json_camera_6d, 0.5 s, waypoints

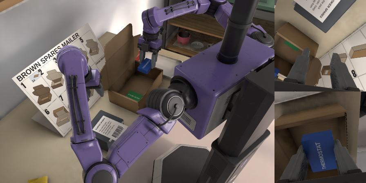R 47 -130 1031, -7 80 60, 86 36 -38, 48. L -156 4 822, 15 43 89, -99 7 13, 40. Base. Camera 794, -2 -68 -73
{"right": {"position": [0.047, -0.130, 1.031], "rotation": [0.513, -0.486, 0.708, 0.856, 0.355, -0.376], "gripper": 0.048}, "left": {"position": [-0.156, 0.004, 0.822], "rotation": [0.004, 0.899, -0.438, -0.989, 0.068, 0.131], "gripper": 0.040}, "base": [0.000, 0.000, 0.000]}

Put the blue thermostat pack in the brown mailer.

{"right": {"position": [0.033, -0.115, 1.027], "rotation": [0.493, -0.490, 0.719, 0.867, 0.345, -0.359], "gripper": 0.039}, "left": {"position": [-0.156, 0.004, 0.822], "rotation": [0.004, 0.899, -0.437, -0.989, 0.068, 0.131], "gripper": 0.040}, "base": [0.000, 0.000, 0.000]}
